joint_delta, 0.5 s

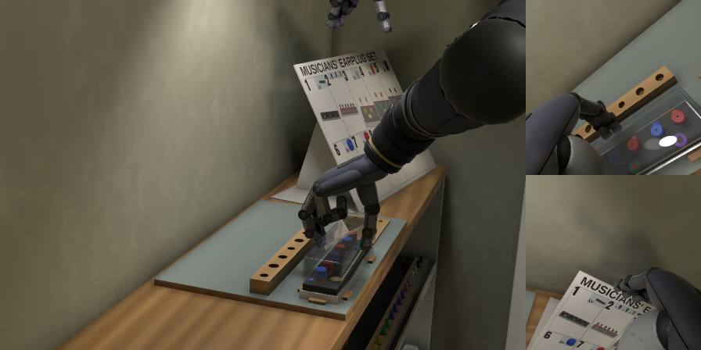R joints 96 12 -83 95 -120 93 -99, 550 46 344, 0 0 -100, 100 0 0, 96, tips 15 -12 123, 21 106 124, 4 106 125, -13 107 122, -28 104 102. L joints -25 73 -16 136 10 -68 85, 347 345 67, 0 0 -100, -93 -37 0, 49, tips 15 -12 125, 24 -76 126, 6 -76 125, -10 -42 56, -22 -41 51. Torso joints 775. Camera -274 1198 446, 65 -71 -27, -74 -68 3

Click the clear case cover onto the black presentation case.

L506493495490499505493486t502481497i499509499m500509498r500500500l500499500
